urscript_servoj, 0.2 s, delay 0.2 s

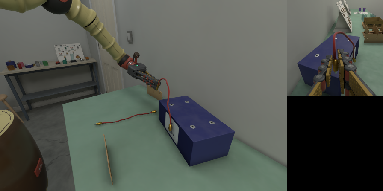R joints -32 48 27 63 -71 86 -41, 722 125 198, 33 -90 -28, -94 -34 0, 11. Torso joints 255. Base. Camera 446 -439 433, 31 85 -43, 93 -36 -4
servoj([-0.5577, 0.8314, 0.4664, 1.1035, -1.2309, 1.4958, -0.7146])
rq_move(233)
set_torso([0.255])
set_base([0.000, 0.000, 0.0000])

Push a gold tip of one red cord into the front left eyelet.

servoj([-0.4938, 0.9003, 0.4922, 1.0892, -1.4156, 1.5696, -0.6496])
rq_move(242)
set_base([0.000, 0.000, 0.0001])
